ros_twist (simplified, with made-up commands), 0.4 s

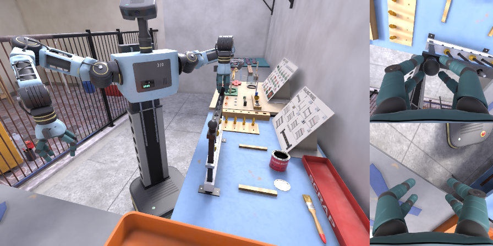R 272 -458 222, 0 0 -100, 18 98 0, 59, tips 19 -38 131, 19 37 131, -19 37 131, -19 -37 131. L 292 302 326, 1 0 -100, 83 -55 1, 28, tips 18 22 131, 19 -22 131, -19 -22 131, -19 22 131. Base. Camera 970 -341 618, -76 45 -47, 53 85 -3

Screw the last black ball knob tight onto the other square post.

right_twist: {linear: {x: 0.000, y: 0.000, z: 0.000}, angular: {x: 0.00, y: 0.00, z: 0.00}}
right_gripper: {position: 0.059}
right_thumb: {thumb_x: 0.000, thumb_y: 0.000, thumb_z: 0.000}
right_index: {index_x: 0.000, index_y: 0.000, index_z: 0.000}
right_middle: {middle_x: 0.000, middle_y: 0.000, middle_z: 0.000}
right_ring: {ring_x: 0.000, ring_y: 0.000, ring_z: 0.000}
left_twist: {linear: {x: 0.000, y: 0.001, z: 0.000}, angular: {x: 0.01, y: 0.02, z: 2.09}}
left_gripper: {position: 0.028}
left_thumb: {thumb_x: 0.000, thumb_y: 0.000, thumb_z: 0.000}
left_index: {index_x: 0.000, index_y: 0.000, index_z: 0.000}
left_middle: {middle_x: 0.000, middle_y: 0.000, middle_z: 0.000}
left_ring: {ring_x: 0.000, ring_y: 0.000, ring_z: 0.000}
cmd_vel: {linear: {x: 0.000, y: 0.000}, angular: {z: 0.000}}
